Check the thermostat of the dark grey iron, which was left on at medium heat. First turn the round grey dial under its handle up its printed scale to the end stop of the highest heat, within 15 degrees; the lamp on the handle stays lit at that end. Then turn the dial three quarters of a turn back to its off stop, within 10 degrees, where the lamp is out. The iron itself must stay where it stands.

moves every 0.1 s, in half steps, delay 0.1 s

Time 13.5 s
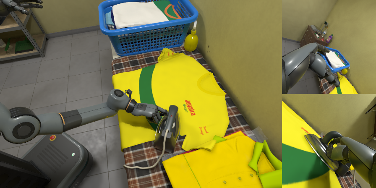C554 R512667333550583474583446485000t535577595i530610620m506540565r487537559e402605301 L378573427596526497496501400096t517513622i529394624m506393625r482393621e251602388

R504498512
R502498522500496500500
R500498528i500502500
R498500530
R498500530
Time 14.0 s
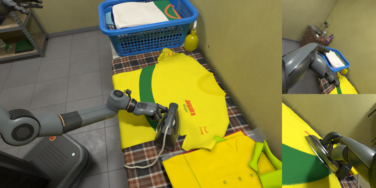C554 R513666337551583477583445490000t535577595i529610621m506540565r487537559e402605299 L378573427596526497496501400096t517513622i529394624m506393625r482393621e251602388

R498500526i500502499
R498498522i500502499
hold
R500500506i500502499
R498498502500502500500
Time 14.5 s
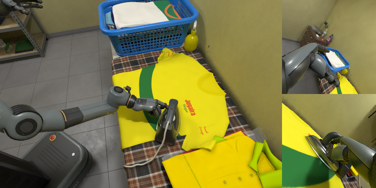C554 R512666341552583477583445490000t535577595i530611621m506540565r487537559e403605303 L377574427596526497496501400096t517513622i529394624m506393625r482393621e251602388

R496492500500508500500
R494492498500510500500i500500499
Ri500498500
R498500500
Ri500499501
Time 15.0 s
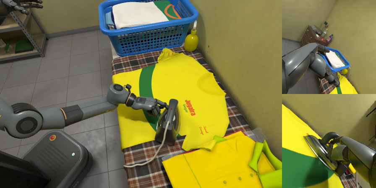C554 R512665341550583475582445486000t535577595i530611620m506540565r487537559e402605304 L377574427596526497496501400096t517513622i529394624m506393625r482393621e251602388

hold
hold
R494500494498506500500
R490500490498512500500
R490500488500510500500
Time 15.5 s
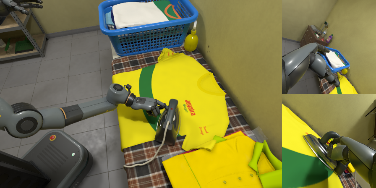C554 R510665340549582472582445482000t535577595i530610621m506540565r487537559e402605305 L378573427596526497496501400096t517513622i529394624m506393625r482393621e251602388

R494502488
hold
R500500498
hold
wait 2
R500502500
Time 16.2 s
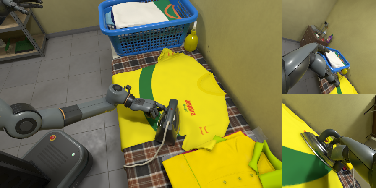C554 R510665339549582471581445481000t535577595i530610621m506540565r487537559e401606305 L378574427596526497496501400096t517513622i529394624m506393625r482393621e251602388

R504504498
R510506498
R514506496
R514506494
R510506490
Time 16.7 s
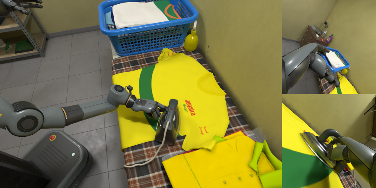C554 R512666338549582471581445481000t535577595i530611620m506540565r487537559e403605306 L377573427596526497496501400096t517513622i529394624m506393625r482393621e251602388

R506504486i500497501
R504504482
R500504482i500496501
R496506482i500496501
R494506482i500495502
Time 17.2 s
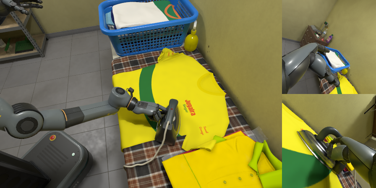C554 R513666335549582472581445481000t535577595i530612619m506540565r487537559e404605304 L377574427596526497496501400096t517513622i529394624m506393625r482393621e251602388

R492504484
R488504486
R490506490i499494502
Ri499493503
hold
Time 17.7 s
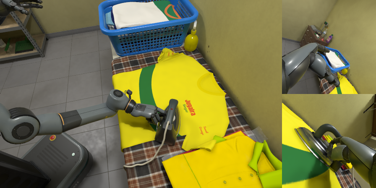C554 R511666332550582472581445481000t535577595i530612620m506540565r487537559e401606301 L377573427596526497496501400096t517513622i529394624m506393625r482393621e251602388

Ri499493503
R498506496i499492503
R494506496
R488508494
R484508496
R484508500
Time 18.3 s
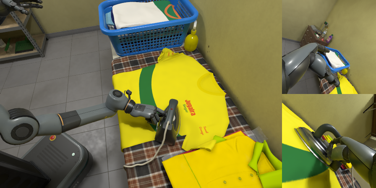C554 R510666332550582472581444481000t535577595i530612620m506540565r487537559e400606300 L377573427596526497496501400096t517513622i529394624m506393625r482393621e251602388

R484508506i499492502
R486508510
R488508512i499491502
R492506516
R496506518i499491503
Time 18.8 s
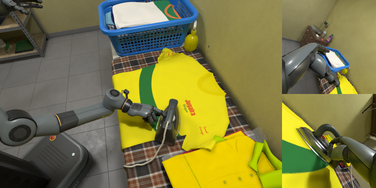C554 R507667334550582471581444480000t535577595i530611620m506540565r487537559e398607300 L377573427596526497496501400096t517513622i529394624m506393625r482393621e251602388

R498508518i499490503
R500508516
Ri499490504
Ri499490504
hold
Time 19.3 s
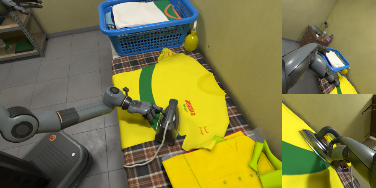C554 R507666336550582471580444480000t535577595i530610620m506540565r487537559e399607302 L377573427596526497496501400096t517513622i529394624m506393625r482393621e251602388

R500510504i499492503
hold
hold
hold
R502500506
R504490508
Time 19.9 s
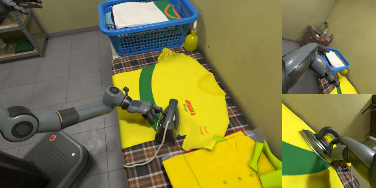C554 R507666337550582471580444480000t535577595i529610621m506540565r487537559e399607302 L377573427596526497496501400096t517513622i529394624m506393625r482393621e251602388

R504490510
R498490512i499494501
R480486516i500498500
R462480516i500503499
R452476516504498494500i501508498
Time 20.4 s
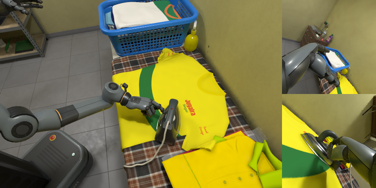C554 R504663340549583472581445481000t535577595i529601623m506540565r487537559e398607303 L378574427596526497496501400096t517513622i529394624m506393625r482393621e251602388

R448472516506498486500i501507498
R448462510504500482500
R446452506502500482500i500502499
R450448500502500482500
R456448498502500482500e474500464
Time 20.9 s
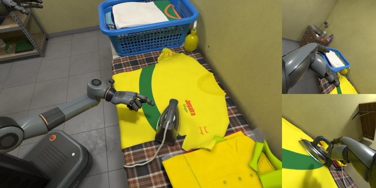C554 R490652343559577475574436479000t535577595i529609621m506540565r487537559e387610295 L378574427596526497496501400096t517513622i529394624m506393625r482393621e251602388

R462450496500500484500e482498466
R468454496500500484500e484498472
R476464496500500488500
R484472498500500490500
R492486498
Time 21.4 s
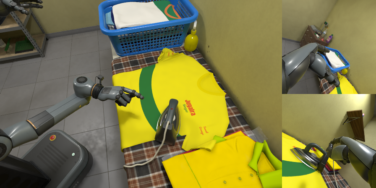C554 R481640342569568477565427479000t535577595i529610621m506540565r487537559e381610287 L378573427596526497496501400096t517513622i529394624m506393625r482393621e251602388

hold
hold
R500500500
hold
hold
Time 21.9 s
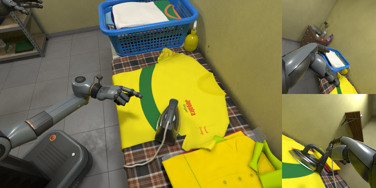C554 R481639342570567477564426479000t535577595i529610621m506540565r487537559e380610286 L378574427596526497496501400096t517513622i529394624m506393625r482393621e251602388

hold
hold
hold
hold
hold
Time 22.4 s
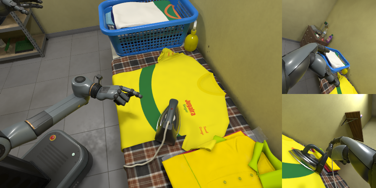C554 R481639342570567477564426479000t535577595i529610621m506540565r487537559e380610286 L377574427596526497496501400096t517513622i529394624m506393625r482393621e251602388

done
